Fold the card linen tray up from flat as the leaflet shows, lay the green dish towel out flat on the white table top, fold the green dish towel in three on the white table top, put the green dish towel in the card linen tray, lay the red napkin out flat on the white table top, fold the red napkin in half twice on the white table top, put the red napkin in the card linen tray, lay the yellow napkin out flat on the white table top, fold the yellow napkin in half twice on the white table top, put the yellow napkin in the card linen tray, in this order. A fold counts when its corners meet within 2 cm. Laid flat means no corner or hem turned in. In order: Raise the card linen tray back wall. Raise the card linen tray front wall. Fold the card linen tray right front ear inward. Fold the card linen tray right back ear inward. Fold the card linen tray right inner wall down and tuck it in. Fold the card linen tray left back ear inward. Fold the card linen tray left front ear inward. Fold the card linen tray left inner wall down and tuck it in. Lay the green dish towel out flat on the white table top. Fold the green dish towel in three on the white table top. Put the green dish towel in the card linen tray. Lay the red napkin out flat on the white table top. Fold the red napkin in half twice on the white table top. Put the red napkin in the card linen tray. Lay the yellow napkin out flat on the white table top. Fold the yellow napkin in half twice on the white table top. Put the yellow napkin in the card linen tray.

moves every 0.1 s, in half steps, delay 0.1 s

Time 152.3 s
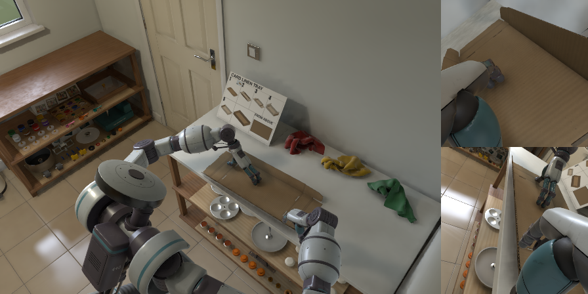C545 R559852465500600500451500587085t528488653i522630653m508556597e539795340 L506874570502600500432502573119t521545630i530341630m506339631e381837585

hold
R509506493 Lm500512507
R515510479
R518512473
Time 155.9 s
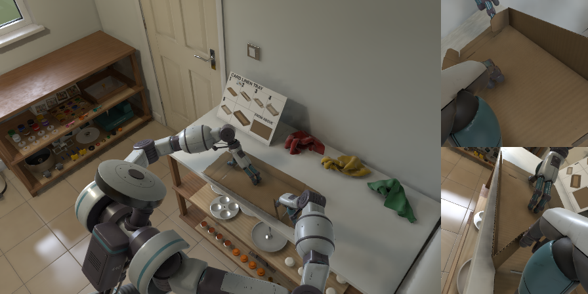C545 R554857491500600500451500587086t521486652i522631652m508554593e548795361 L506874570502600500432502573119t522545630i530341630m506339631e381837585

hold
Lt500492506
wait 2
Lm500512507
Lt500491506
Ri501499500 Lm500512508
hold
Ri501498500
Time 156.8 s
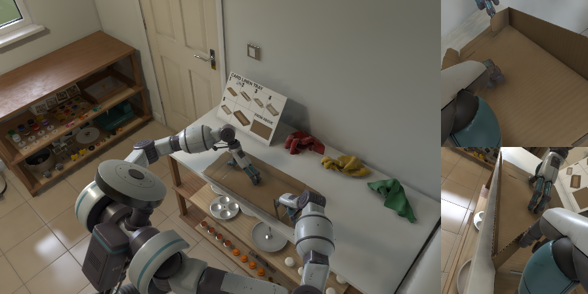C545 R554857491500600500451500587085t521486652i522629652m508554593e548795361 L506874570502600500432501573119t521544630i530341630m506339631e381837585

Ri500497501
Ri500495502 Lt500493505
Ri500492503
Lm499513508
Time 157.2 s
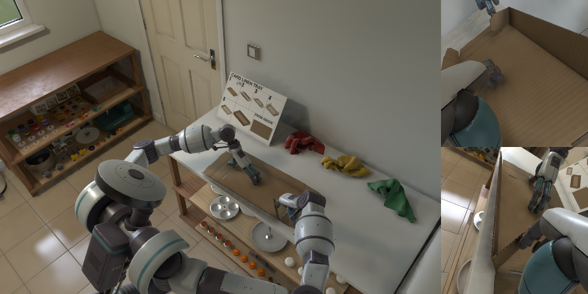C545 R554857491500600500451500587083t521486652i522625654m508554593e548795361 L506874570502600500432501573119t521544630i530341630m506339631e381837585

Ri500494501
Lm499514508
hold
hold
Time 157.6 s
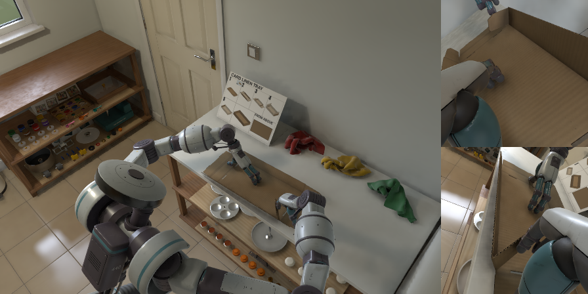C545 R554857491500600500451500587080t521486652i522618655m508554593e548795361 L506874570502600500432501573119t521544630i530341630m506339631e381837585

Ri500499501 Lt500494505
Lm500514507
hold
Ri501501500
Ri501502499
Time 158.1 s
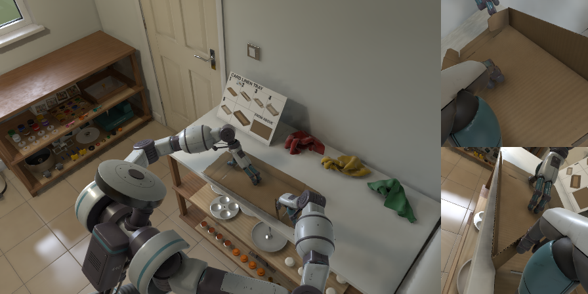C545 R554857491500600500451500587079t521486652i522617656m508554593e548795361 L506874570502600500432502573119t521545630i530341630m506340631e381837585

Ri501503499
Ri500503499
Ri500503499
hold
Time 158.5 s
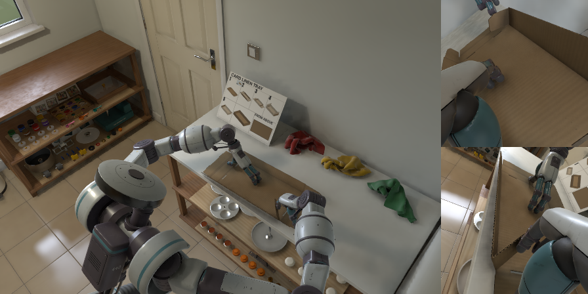C545 R554857491500600500451500587080t521486652i523619655m508554593e548795361 L506874570502600500432502573119t521545630i530341630m506340631e381837585

Ri500501500
Ri500499500 Lt500492505m500513507
Ri500499501 Lt500492506
hold
Ri499499500
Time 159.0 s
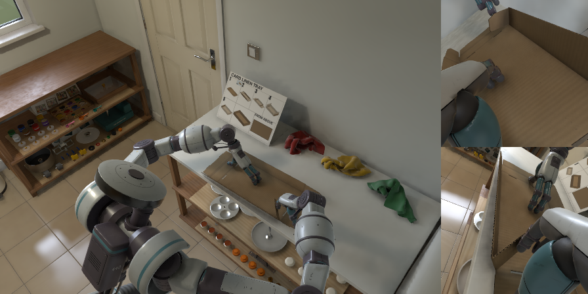C545 R554857491500600500451500587080t521486652i522619655m508554593e548795361 L506874570502600500432502573119t521545630i530341630m506340631e381837585

hold
Ri500500499
Ri500501500
hold
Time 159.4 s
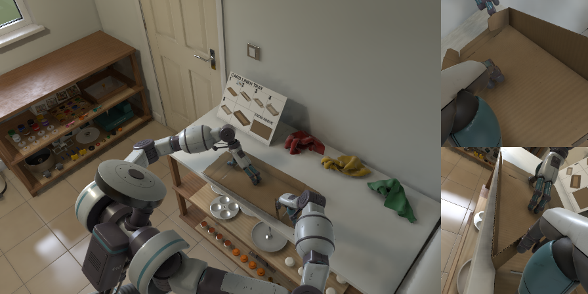C545 R554857491500600500451500587080t521486652i522618655m508554593e548795361 L506874570502600500432502573119t521545630i530341630m506340631e381837585

R501506504i500499501
R497506505i501500500
R493508505 Lm500512508
R490508503
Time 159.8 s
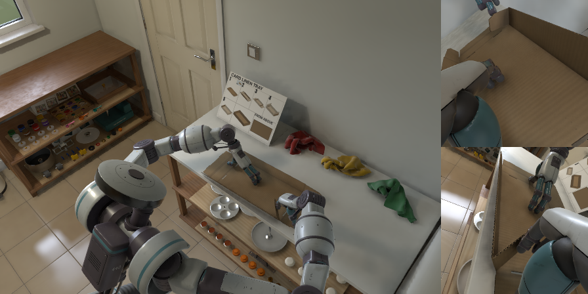C545 R554858491500600500451500587080t521486652i522618656m508554593e548795361 L506874570502600500432502573119t521545630i530341630m506340631e381837585

R492508503i500502500
R492508503
R492508501
R492510501 Lm500513507
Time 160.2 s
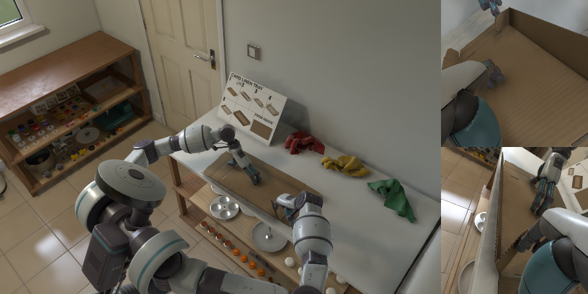C545 R551858491500600500451500587081t521486652i522620655m508554593e548796361 L506874570502600500432502573119t521545630i530341630m506340632e381837585

R492508499
R492508499i500501499
R494508499i500502499
hold
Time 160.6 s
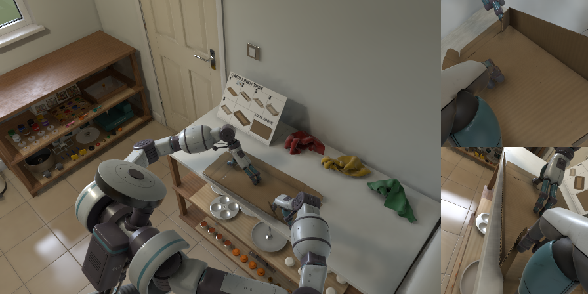C545 R549859490500600500451500587081t521486652i522620655m508554593e548796360 L506874570502600500432502573119t521545630i530341630m506340632e381837585

R500506502
hold
R503504504i501500500
Ri501499500
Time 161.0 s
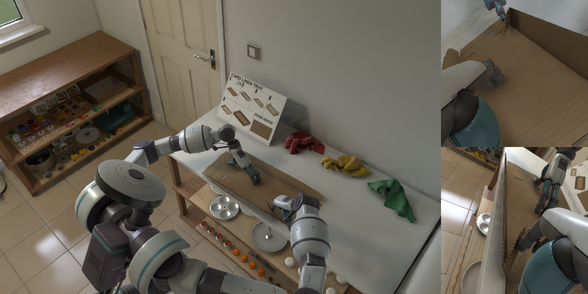C545 R548860490500600500451500587081t521486652i522621655m508554593e548796359 L506874570502600500432502573119t521545630i530341630m506340632e381837585

hold
Ri500498501 Lm499512506
Ri500497501
hold
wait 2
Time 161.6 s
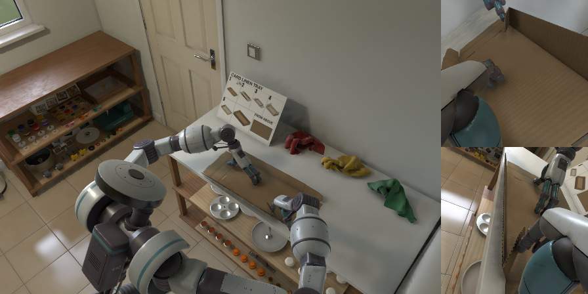C545 R548860490500600500451500587080t521486652i522618655m508554593e548796359 L506874570502600500432501573119t521545630i530341630m506340631e381837585

R519494505
R533484505e503488508
R543480506i500503500
R546480507i499509498 Lm500512507
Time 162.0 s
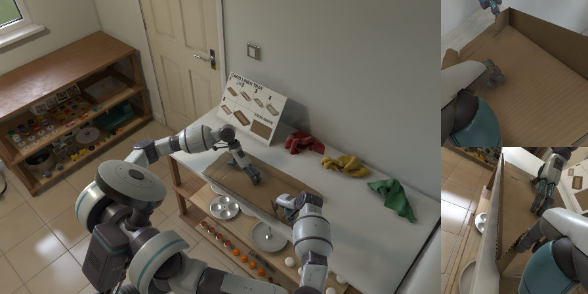C545 R552857490500600500451500587080t521486652i522618655m508554593e548795360 L506874570502600500432501573119t521545630i530341630m505340631e381837585

R552482508i499510497
R554486508
R558488507i500504499
R564486506
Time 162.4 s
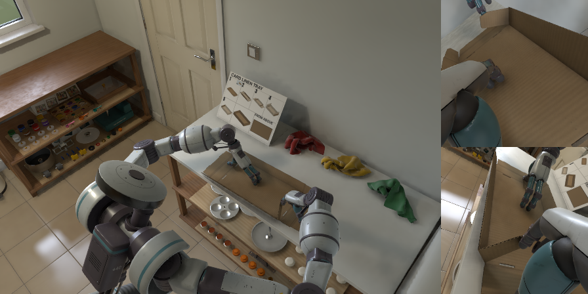C545 R562853491500600500451500587085t521486652i521628653m508554593e549794363 L506874570502600500432501573119t521545630i530341630m505340631e381838585

R570488508
R574490511e509490533 Lm500512508
R575496517
R575498525
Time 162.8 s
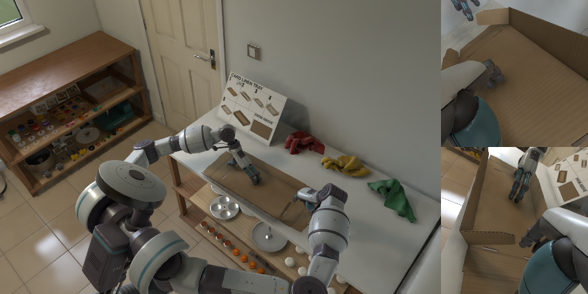C545 R576850492499600500451500587085t521486652i522630653m508554593e550794368 L506874570502600500432501573119t521545630i530341630m506340631e381838585

R572506534
R573508541
R574510547e509498575
R570510550 Lm501512507
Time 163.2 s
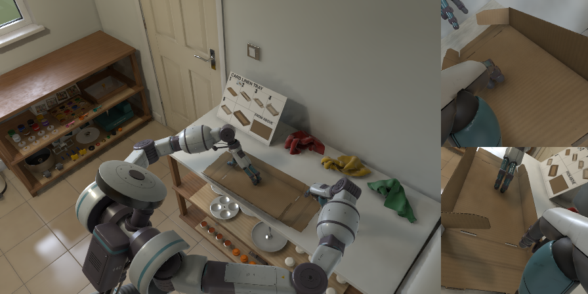C545 R591850499499600500451499587085t521486652i522630653m508554593e553795380 L506874570502600500432502573119t521544630i530341630m506340631e381838585

R565512553
R557516554 Lm500512507
R555514556
R553518555e498502591
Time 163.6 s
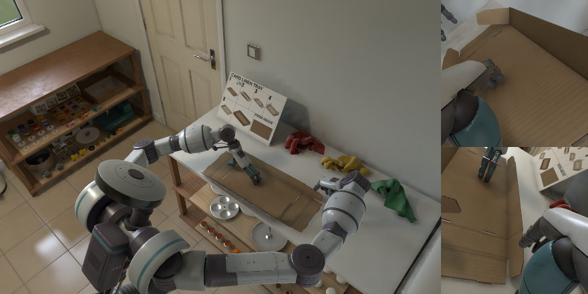C545 R603851509499600500451499587085t521486652i522630653m508554593e554796397 L506874570502600500432502573119t521544630i530341630m506340632e381837585

R543520546
R531522534
R519530521
R512542510 Lt500493505
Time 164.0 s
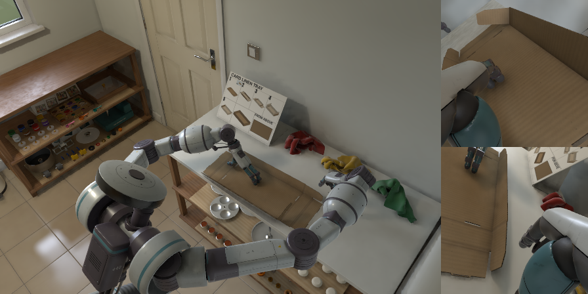C545 R611854517499600500451500587085t521486652i522630653m508554593e553797414 L506874570502600500432502573119t521544630i530341630m506340632e381837585

R507552505
R507554503 Lm500512506
R505540503
R503520506
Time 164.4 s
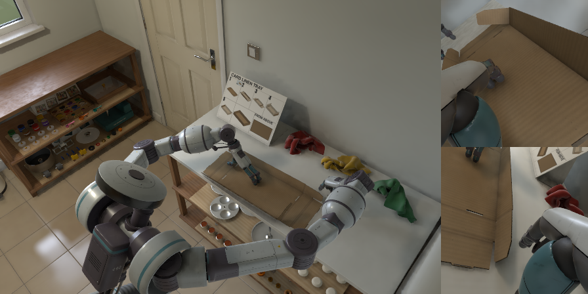C545 R611864517500600500451500587085t521486652i522630653m508554593e553802417 L506874570502600500432502573119t521544630i530341630m506340631e381838585

Lt500494505
hold
Lm500512507
Lt501494505
hold
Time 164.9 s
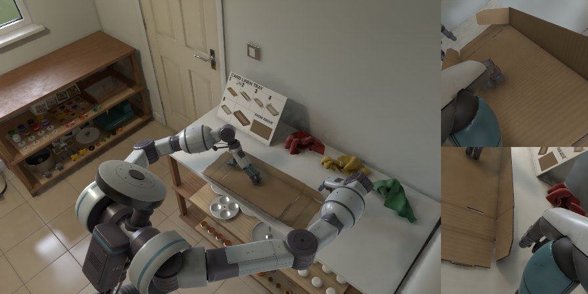C545 R611865517500600500451500587085t521486652i522630653m508554593e553803417 L507874570502600500432501573119t521545630i530341630m506340631e381838585

R503506504
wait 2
R495508495e501492482
R490510485 Lm500511507
R487506478 Lt500493505
R483502478
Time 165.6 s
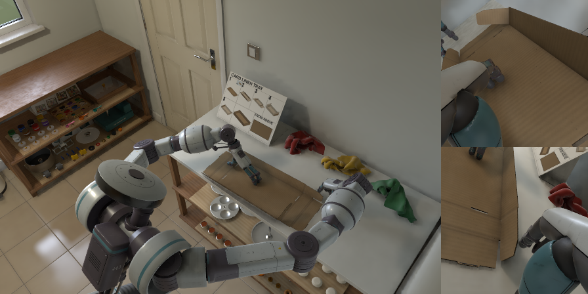C545 R610865515500600500451500587085t521486652i522630653m508554593e553801414 L507874570502600500432501573119t522545630i530341630m506340631e381837585

R483494478
R483490478
R481488479 Lm500511508
R477488479
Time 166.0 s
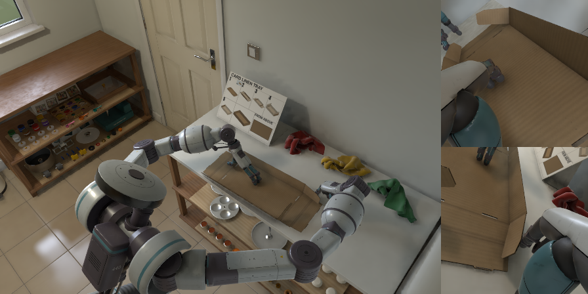C545 R605863510501600500451500587085t521486652i521630653m508554593e554801404 L506874570502600500432501573119t521544630i530341630m506340631e381837585

R471488482
R467490485e500486458
R462490492
R457490498 Lt501494505m499511507
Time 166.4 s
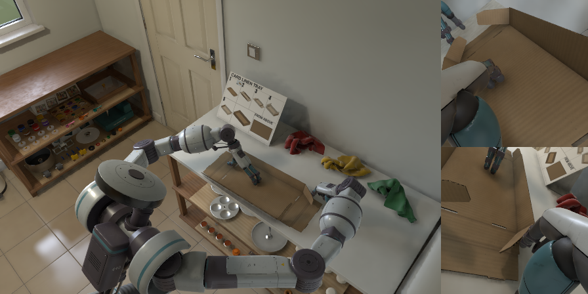C545 R599860506501600500451500587085t521486652i521630653m508554593e554799394 L506874570502600500432502573119t521544630i530341630m506340632e381837585

R454494505 Lm499511506
R455496513
R456498519
R460500526e500492500 Lt501494504
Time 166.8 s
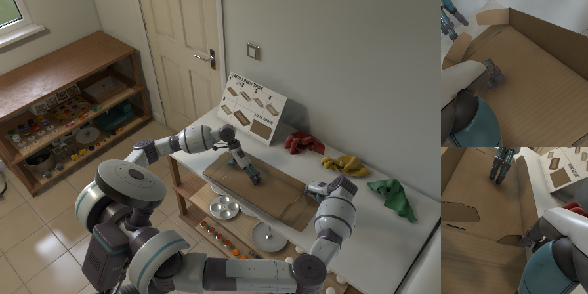C545 R589858507501600500451500587085t521486652i521629653m508554593e554797389 L506874570502600500432502573119t521544630i530341630m506340632e381837585

R467504533e502492512
R471506537i501501500 L498534502
R477508536 Lt500495504m500511506
R481508535
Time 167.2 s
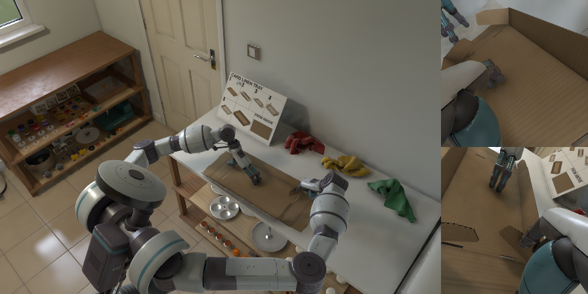C545 R581857513500600500451500587085t521486652i522629653m508554593e554796390 L506874570502600500432501573119t522544630i530341630m505340631e381837585

R485510535
R489512534
R495512533
R499512533
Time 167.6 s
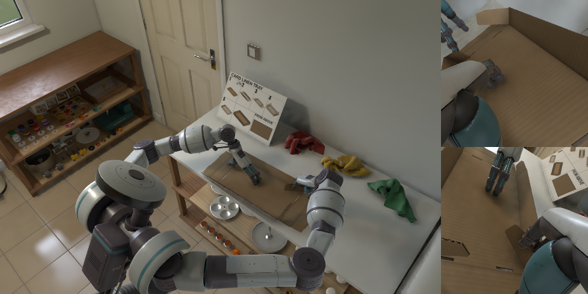C545 R578859519500600500451500587085t521486652i522629653m508554593e554797395 L506874570502600500432501573119t521544630i530341630m506340631e381837585

R503512530i499502499e500496526
R504514528
R503510520
Lm500510506
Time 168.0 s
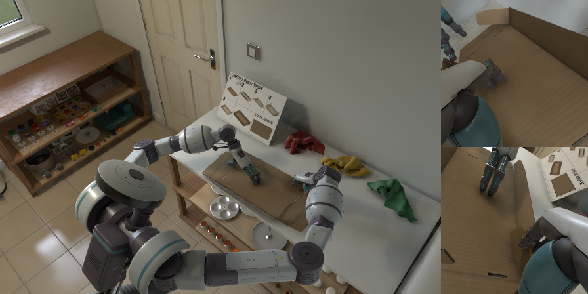C545 R578860525500600500451500587085t521486652i522628653m508554593e554797400 L506874570502600500432501573119t521544630i530341630m506340631e381837585

hold
Ri499504498
hold
Ri500505498
Ri500506498
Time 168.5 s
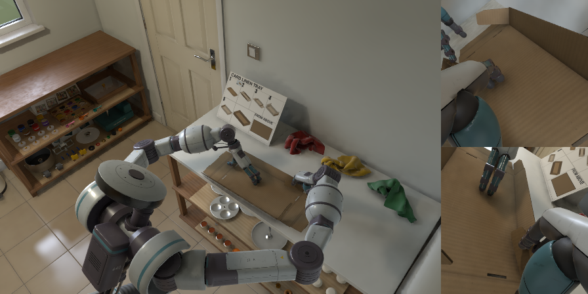C545 R578860525500600500451500587084t521486652i521627654m508554593e554797401 L506874570502600500432501573119t521544630i530341630m506340631e381837585

hold
Ri500506498
Lt500495504
Ri500501499
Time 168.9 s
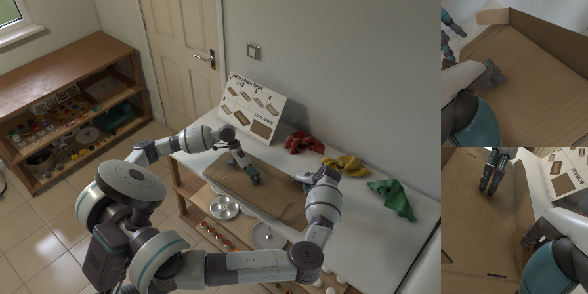C545 R578860525500600500451500587087t521486652i521633652m508554593e554797401 L506874570502600500432501573119t521544630i530341630m506340631e381837585

R504502499
R504494487i500499500
R504486475i500501500
R505484469i500502499
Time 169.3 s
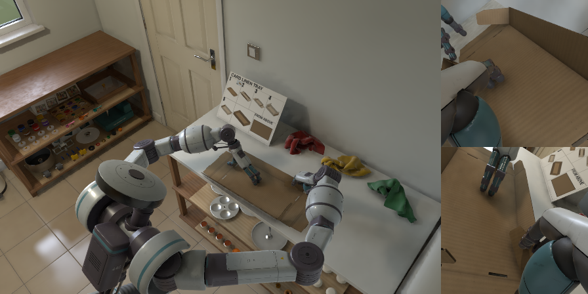C545 R578859523500600500451500587085t521486652i522627653m508554593e554797400 L506874570502600500432501573119t521544630i530341630m506340631e381837585

R505484467i500502499
R509486464
R512486460 Lm500510507
R519486451e498488458
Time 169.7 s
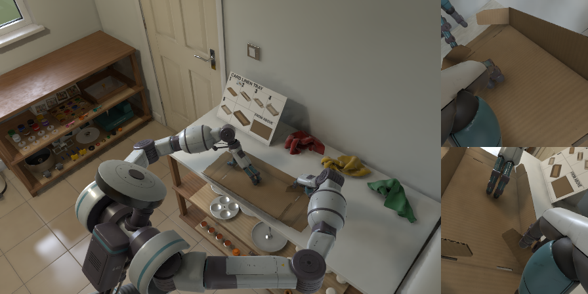C545 R579855515500600500451500587085t521486652i522629653m508554593e554796392 L506874570502600500432501573119t521544630i530341630m506340631e381837585

R522486444
R525486441
R528490443t500502501i500499501
R522494458498498500500 Lt501496504
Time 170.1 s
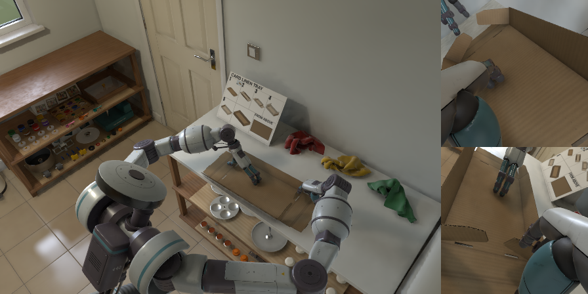C545 R583851503500600500451500587085t521486652i522629653m508554593e553794383 L506874570502600500432501573119t521544630i530341630m506340631e381838585

R517500477500494502500t500502501i500493502
R509508495501486504500t500505501
R507516503503480504500t500507501i500492501e503506522 Lm500510506
R505524507503476504500t500507500i500494500e505508530
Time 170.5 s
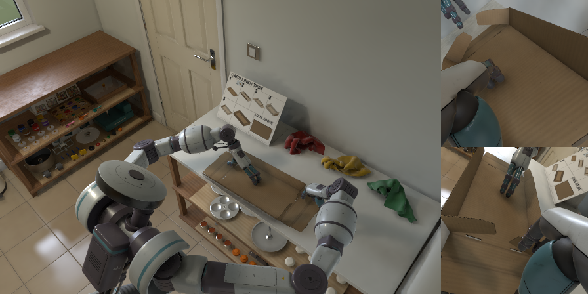C545 R585851498499600501445498584078t522490653i522623654m508554593e553795379 L506874570502600500432502573119t521545630i530341630m506340631e381838585

R505526509503476504500t500507500i500493500e505512534
R505534507503476504500t500508500i500492500e505518534
R507532507503476504500t500509500 L498534502m500509506
R505534505503478504500t500510500i500493500
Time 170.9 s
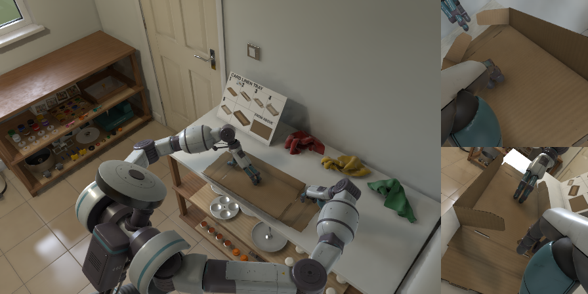C545 R586856499496600504432495573063t522500653i522613655m508554593e553798385 L507874570502600499432502573119t521545630i530341630m506340631e381838585

R505532503503482504500t500510499i500492499 Lt500494504
R503532504500488502500t500510495i500490493
R504528501t501511488i501489488
R504528501t502511483i501493489
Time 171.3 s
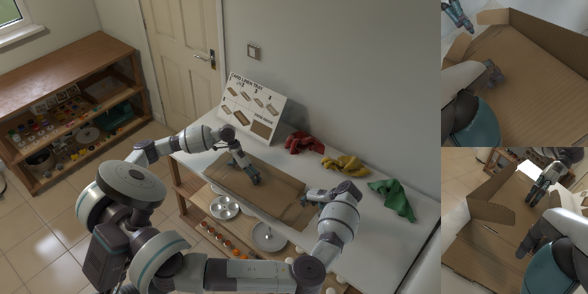C545 R586861499494600505424492564044t522514650i522601650m508554593e554801390 L506874570502600500432502573119t521545630i530341630m506340631e381837585

R504528499t502507487i501496491 Lt501495504m500509506
R506528499t501505491i501496492
R506528497t501506496i502494494
R506528497t500505498e500504498
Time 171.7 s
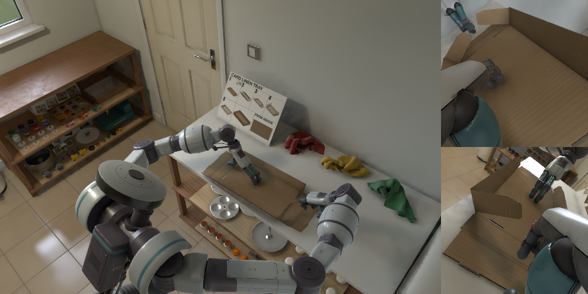C545 R586866499494600505424493564030t524524634i524593637m508554593e554804390 L506874570502600500432502573119t521544630i530341630m506340631e381837585

R504526497t500502500i501496499e500502500
R504516499i501496500
Rt500501500i500496500
Rt500503500
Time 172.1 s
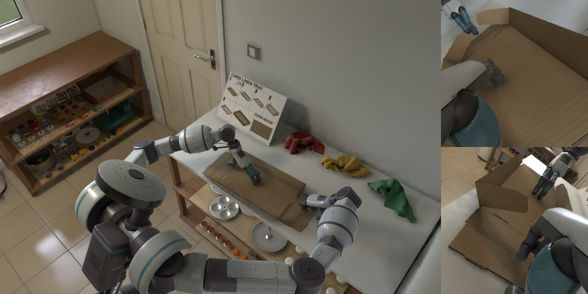C545 R586870498494600505424492564023t524527634i525588635m508554593e554804390 L506874570502600500432502573119t521544630i530341630m506340631e381837585

Rt500503499i500498499m500500499
Rt500499500i500500499
Rt500499500
R503508504t500502499i500497499m500500499
R503514504t501507498i501494498m500500496
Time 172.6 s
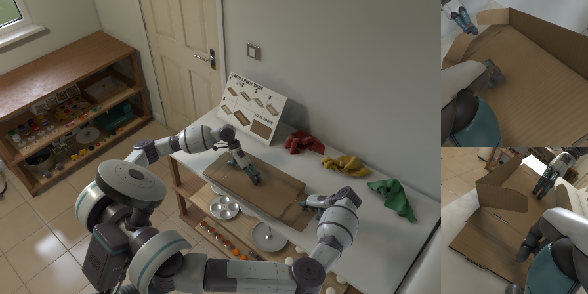C545 R586870498494600505424493564021t524528633i525586635m508554592e554804390 L506874570502600500432502573119t521544630i530341630m506340631e381837585

R501518504t501508498i501492498 Lm500509505
R501520504t500499501i500503502m500500502
R501516504i499506502
Ri499506502
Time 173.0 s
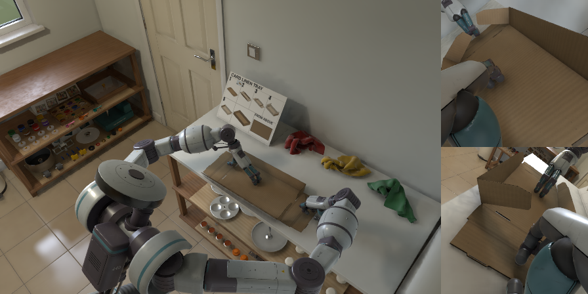C545 R586873498494600505424493564014t525533632i526582634m508554591e553806390 L506874570502600500432501573119t521544630i530341630m506340631e381837585

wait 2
Lm499509506
R503508504
R503512504 Lm499509507
R502512502
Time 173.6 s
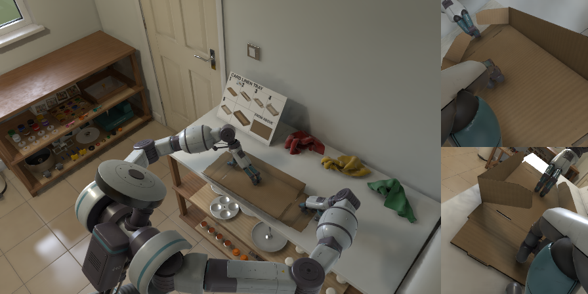C545 R586873498494600505424493564019t524530633i525586635m508554593e553806390 L506874570502600500432501573119t521544630i530341630m506340631e381837585

R502510502 Lm500509507
hold
hold
Lt500496503
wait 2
Ri500501501
R501508504 Lt501496503
R499508504 Lm500509506
R499508506
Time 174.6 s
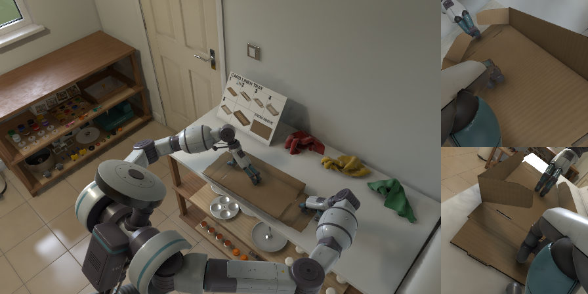C545 R586873498494600505424492565019t524530633i525586635m508554593e553806390 L506874570502600500432502573119t521544630i530341630m506339631e381837585

R499508506
R499506506
R497508507
R497508507i499502502
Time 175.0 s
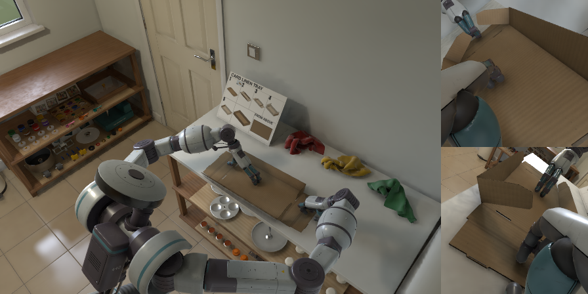C545 R585873499494600505424492565019t524530633i526585635m508554593e553806390 L506874570502600500432502573119t521544630i530341630m506340631e381837585

R499508506
R499506506
R499508508i499503501
R499508508
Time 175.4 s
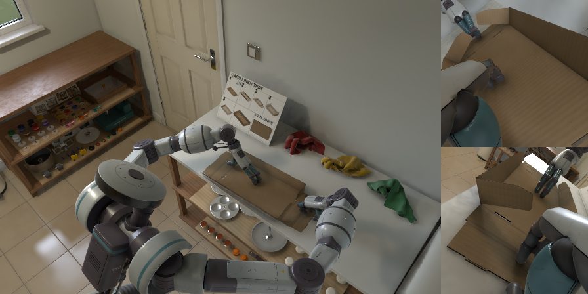C545 R584873499494600505424492564019t524530633i525585635m508554593e553807390 L506874570502600500432501573119t521544630i530341630m506340631e381837585

R499508506i499504501
hold
hold
hold
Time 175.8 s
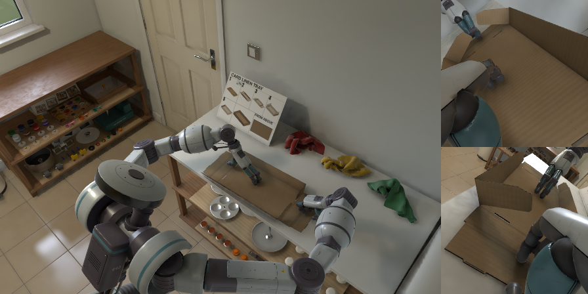C545 R583873500494600505424492564020t524530633i525587635m508554593e553807390 L506874570502600500432501573119t521544630i530341630m506340631e381837585

R503506504500500502500
hold
R503506504503500504500
Ri500501501
R505506503503500504500
